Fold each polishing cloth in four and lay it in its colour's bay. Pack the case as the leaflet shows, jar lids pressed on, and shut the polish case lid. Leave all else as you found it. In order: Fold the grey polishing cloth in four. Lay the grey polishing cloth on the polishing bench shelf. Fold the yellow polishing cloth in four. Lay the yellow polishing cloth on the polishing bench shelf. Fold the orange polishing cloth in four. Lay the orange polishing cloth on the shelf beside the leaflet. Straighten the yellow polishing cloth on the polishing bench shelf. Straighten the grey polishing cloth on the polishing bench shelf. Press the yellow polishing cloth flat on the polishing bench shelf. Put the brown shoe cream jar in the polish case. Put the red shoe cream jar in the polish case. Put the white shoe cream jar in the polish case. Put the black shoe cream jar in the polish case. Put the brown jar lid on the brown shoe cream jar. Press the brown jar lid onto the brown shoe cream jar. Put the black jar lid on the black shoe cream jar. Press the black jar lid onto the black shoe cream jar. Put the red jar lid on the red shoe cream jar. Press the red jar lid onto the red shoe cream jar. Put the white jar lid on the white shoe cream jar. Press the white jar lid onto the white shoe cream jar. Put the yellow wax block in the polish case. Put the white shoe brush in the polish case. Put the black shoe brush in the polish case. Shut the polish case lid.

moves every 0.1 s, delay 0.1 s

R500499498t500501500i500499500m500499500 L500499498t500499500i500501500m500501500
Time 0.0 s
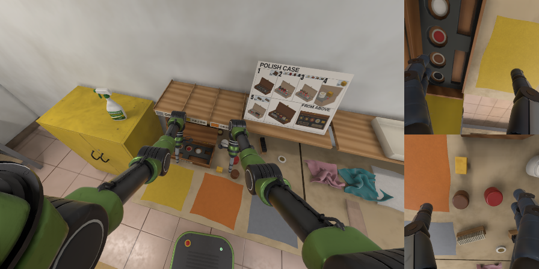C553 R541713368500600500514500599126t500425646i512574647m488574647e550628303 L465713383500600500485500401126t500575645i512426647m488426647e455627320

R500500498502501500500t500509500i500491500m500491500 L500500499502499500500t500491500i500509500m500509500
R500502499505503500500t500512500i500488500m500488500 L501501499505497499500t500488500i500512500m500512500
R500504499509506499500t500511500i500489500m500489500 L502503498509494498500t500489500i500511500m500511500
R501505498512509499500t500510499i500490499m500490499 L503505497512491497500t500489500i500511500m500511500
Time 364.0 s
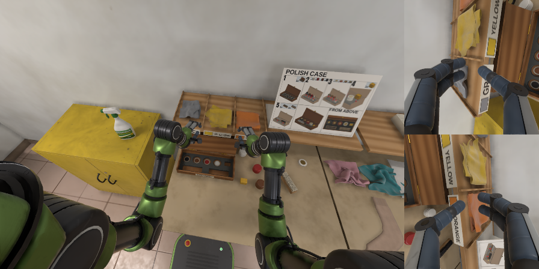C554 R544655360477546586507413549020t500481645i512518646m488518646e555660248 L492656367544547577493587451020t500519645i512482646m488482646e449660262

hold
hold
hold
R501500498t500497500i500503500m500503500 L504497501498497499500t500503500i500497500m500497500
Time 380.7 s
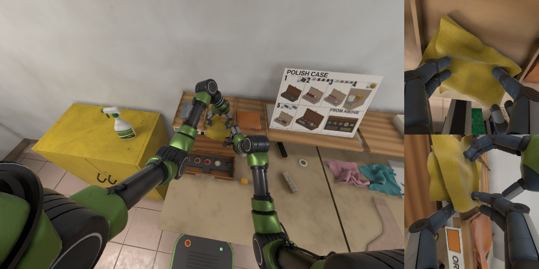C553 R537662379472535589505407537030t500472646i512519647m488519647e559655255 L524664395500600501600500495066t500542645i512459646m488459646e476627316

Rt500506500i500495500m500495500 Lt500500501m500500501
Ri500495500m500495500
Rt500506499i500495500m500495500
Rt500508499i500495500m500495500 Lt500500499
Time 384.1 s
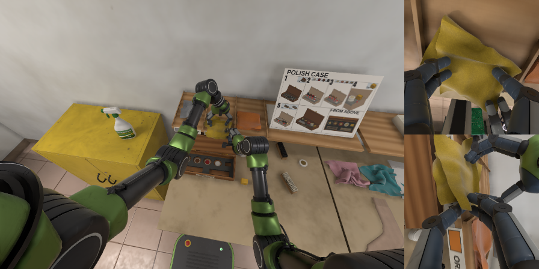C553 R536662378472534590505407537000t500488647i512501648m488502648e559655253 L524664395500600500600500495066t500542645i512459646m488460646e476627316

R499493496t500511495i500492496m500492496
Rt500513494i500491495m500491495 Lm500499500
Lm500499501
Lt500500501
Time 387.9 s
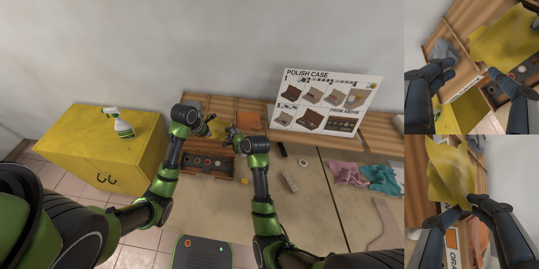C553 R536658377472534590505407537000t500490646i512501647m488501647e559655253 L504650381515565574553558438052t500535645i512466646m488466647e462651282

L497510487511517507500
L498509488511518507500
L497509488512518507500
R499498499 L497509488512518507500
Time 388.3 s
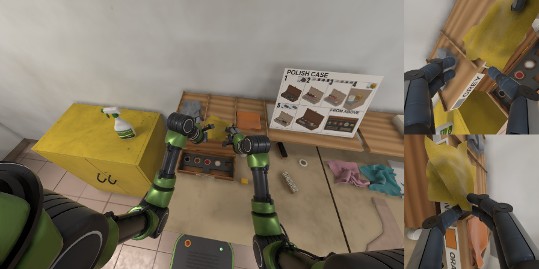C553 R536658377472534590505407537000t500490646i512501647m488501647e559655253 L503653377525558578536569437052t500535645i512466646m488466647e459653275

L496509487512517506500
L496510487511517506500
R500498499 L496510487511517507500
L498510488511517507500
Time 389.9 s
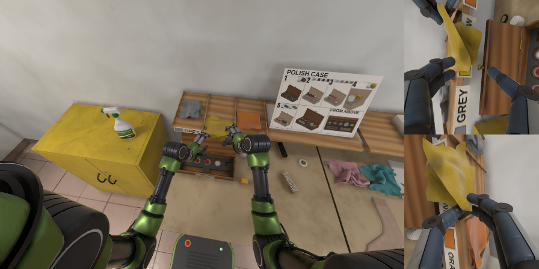C553 R536657377472534590505407537000t500490646i512501647m488501647e559655254 L508670368558534574495592462052t500535645i512466646m488466647e451656253

L502498500
L504497500499501500500
L508496501499503499500
L510495502499504498500
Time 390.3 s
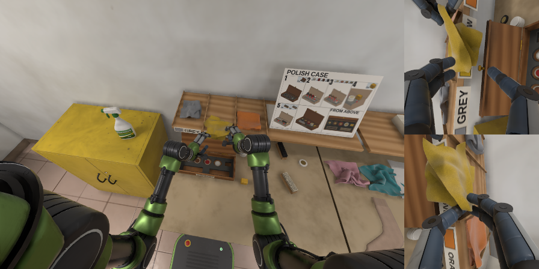C553 R536657377472534590505407537000t500490646i512501647m488501647e559655254 L508669368558534574495592461052t500535645i512466646m488466647e452656254

L511495503498505498500
L511495503498505498500
L511495503498505498500
L512496503498505498500
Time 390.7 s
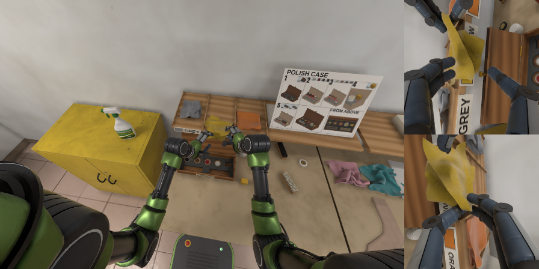C553 R536657377472534590505407537000t500490646i512501647m488501647e559655254 L512668369563534570495591460052t500535645i512466646m488466647e453656257

L512495503498505498500
L512495503499505498500
L512494502499504498500
L512494502498504498500
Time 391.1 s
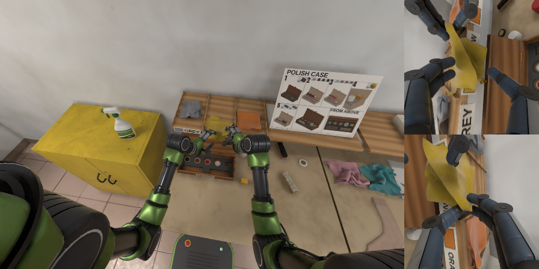C553 R536657377472534590505407537000t500490646i512501647m488501647e559655254 L516667370567534566494591458052t500535645i512466646m488466647e454656261

L511495503498504499500
L511494504498505499500
L510494505499504498500
L509495506498504498500
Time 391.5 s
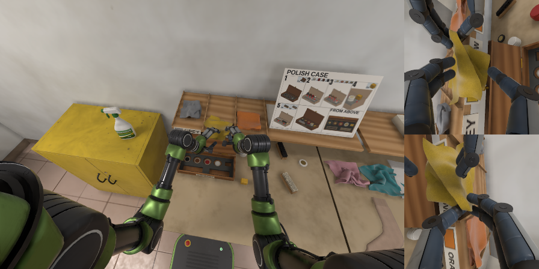C553 R536657377472534590505407537000t500490646i512501647m488501647e559655254 L520665372571534562494590457052t500535645i512466646m488466647e455655265

L509495507
L509495508499503499500
L508495508499503499500
L507495508499503499500
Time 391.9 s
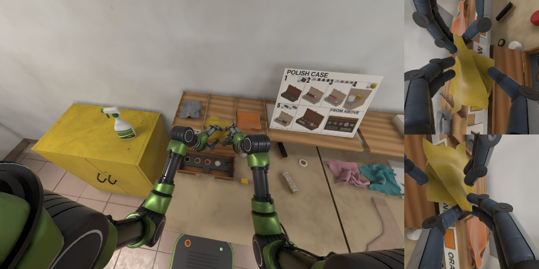C553 R536657377472534590505407537000t500490646i512501647m488501647e559655254 L523664374573534559494589456052t500535645i512466646m488466647e457654270

L505494508
L504492508
L502490507
L501490507
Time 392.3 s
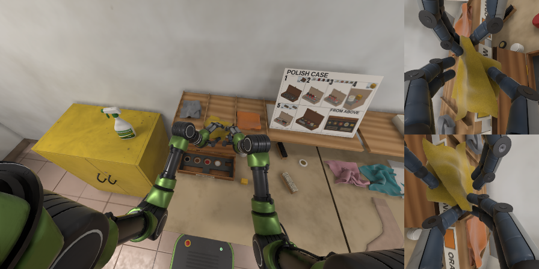C553 R536657377472534590505407537000t500490646i512501647m488501647e559655254 L524662377575534557494589455052t500535645i512466646m488466647e458653274

L500489506
L499489505
L498489505500499500500
L496489505501498501500
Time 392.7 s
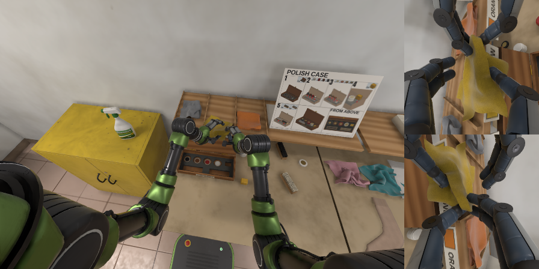C553 R536657377472534590505407537000t500490646i512501647m488501647e559655254 L524659379575534557494589455052t500535645i512466646m488466647e459653277

L494490503502497501500
L492492502502496502500
L491493500503494502500
L490494500504493503500
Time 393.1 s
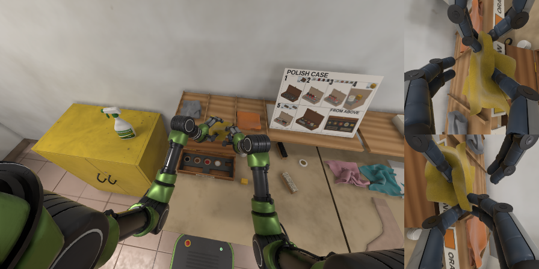C553 R536657377472534590505407537000t500490646i512501647m488501647e559655254 L522656381572534560494590456052t500535645i512466646m488466647e459652278

L490495499504491504500
L490495499504490504500
L492496498504491504500
L493497498503492503500
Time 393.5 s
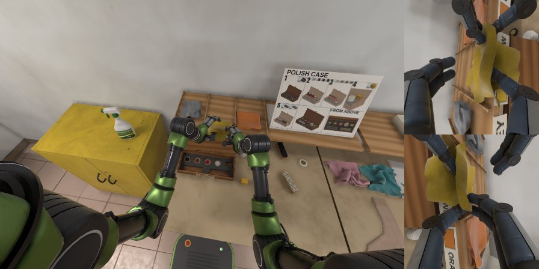C553 R536657377472534590505407537000t500490646i512501647m488501647e559655254 L519655381565534568494591459052t500535645i512466646m488466647e459653275

hold
hold
hold
hold
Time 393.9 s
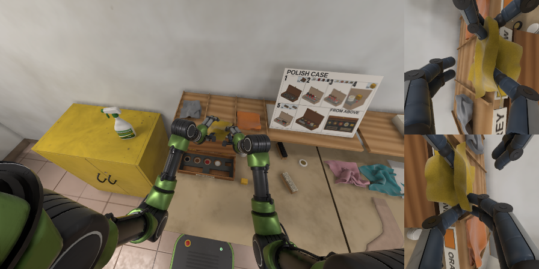C553 R536657377472534590505407537000t500490646i512501647m488501647e559655254 L518654381560534572494592461052t500535645i512466646m488466647e459654273

L500500499t500496500i500504500m500504500
Lt500495500i500505500m500505500
L499501499m500505500
L499501499501499500500t500495500i500505500m500505500
L498501498t500495500i500505500m500505500
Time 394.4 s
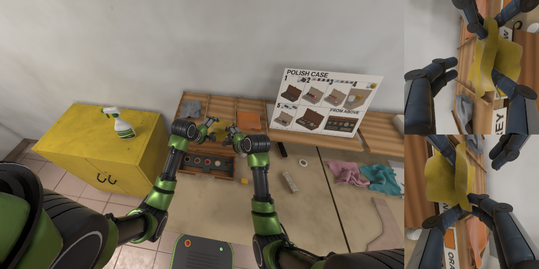C553 R536657377472534590505407537000t500490646i512501647m488501647e559655254 L518654381560534572494592461043t500531645i512470647m488470647e459654273

L498501498i500505500m500505500
L498501498t500496500i500505500m500505500
L498501498500499501500t500496500i500505500m500505500
L498502498t500496500i500505500m500505500
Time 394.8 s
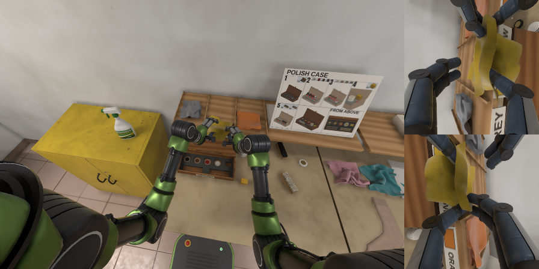C553 R536657377472534590505407537000t500490646i512501647m488501647e559655254 L517655381559534573495592461033t500526645i512476646m488476647e458654272

L499502497t500496500i500505500m500505500
Lt500496500i500505500m500505500
L500501498501499500500t500496500i500505500m500505500
L499501498t500496500i500505500m500505500
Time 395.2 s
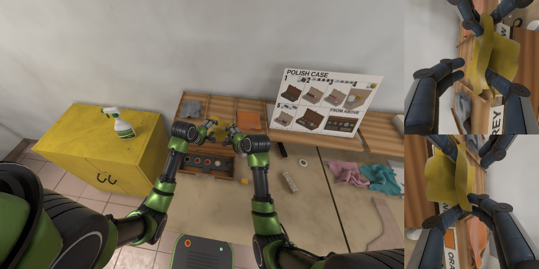C553 R536657377472534590505407537000t500490646i512501647m488501647e559655254 L517656381558535573494592461022t500521645i512481646m488481647e458654272

L499501498t500496500i500505500m500505500
Lt500496500i500505500m500505500
L499500498t500496500i500505500m500505500
Lt500496500i500505500m500506500
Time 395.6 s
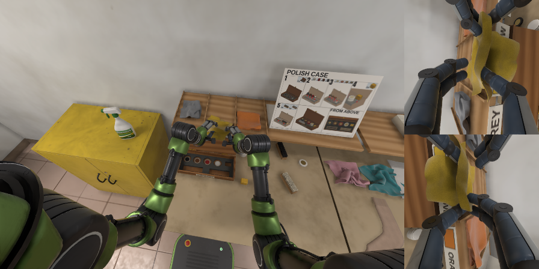C553 R536657377472534590505407537000t500490646i512501647m488501647e559655254 L517656380558534574495592462012t500516645i512487647m488487647e458654271

Lt500496500i500505500m500506500
Lt500496500i500505500m500506500
Lt500496500i500505500m500506500
Lt500496500i500505500m500506500
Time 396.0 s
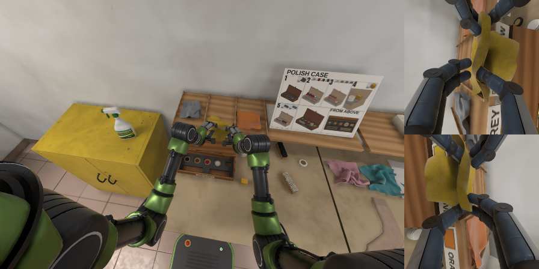C553 R536657377472534590505407537000t500490646i512501647m488501647e559655254 L516656380558534574495592462002t500512645i512492647m488493647e458654270

Lt500496500i500505500m500506499
Lt500495500i500505500
Lt500495500i500505500
R500499499 Lt500498499i500502499m500502499
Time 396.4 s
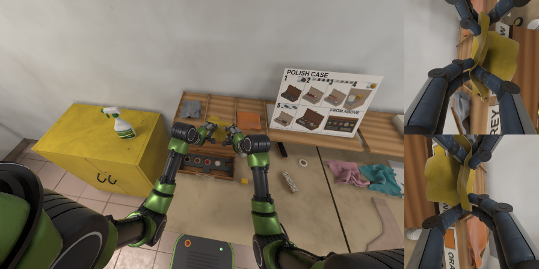C553 R536657377472534590505407537000t500490646i512501647m488501647e559655254 L516656380558534574495592462000t500509647i512496648m488496648e458654270

R500496499 L499496498t500494497i500505497m500507497
R501492499500499501500 L499493498t500490495i500508496m500510496
R501488499500498501500 L499489498t500487494i500510495m500511495
R501485499500497501500 L499486498i500510496m500511495
R501483499 L499484497t500488495
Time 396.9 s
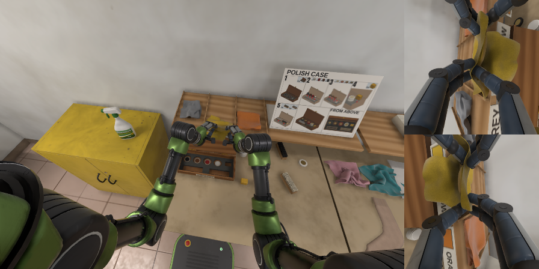C553 R536656377471534590505407537000t500490646i512501647m488501647e559655255 L516655380558534574495592462000t500509646i512497647m488497648e458654271

R502482499500498501500 L499483497
R501484498500498501500 L499485497
R501487498 L500488498
L500493498
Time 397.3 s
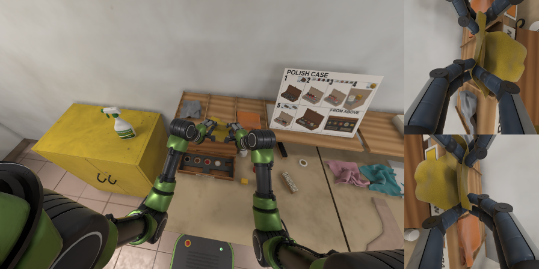C553 R536650377468534589505407537000t500490646i512501647m488501647e560654257 L516650379558534574495592462000t500509646i512498647m488497648e458654272

R500496499500499500500
R500498499
hold
hold
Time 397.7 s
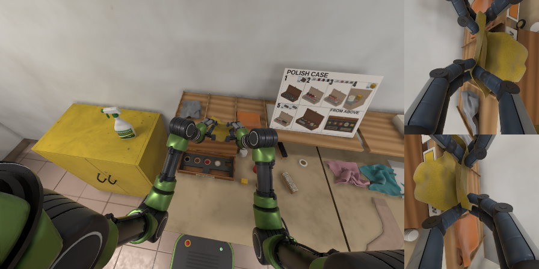C553 R536648377467534588505407537000t500490646i512501647m488501647e560654258 L516648379558534574495592462000t500509646i512498647m488497648e459654273

hold
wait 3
R499495496 L499495496
R499491493 L499490493500499500500
R499485489 L499485490
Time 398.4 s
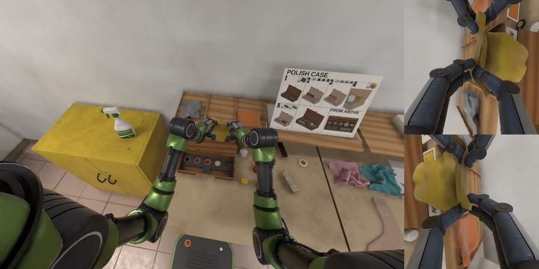C553 R536648377467534588505407537000t500490646i512501647m488501647e560654258 L516648379558534574495592462000t500509646i512498647m488497648e459654273

R499482487 L498481488
R498479486500499501500 L497478487500499501500
R498478485 L497477486
R498478485 L497478484
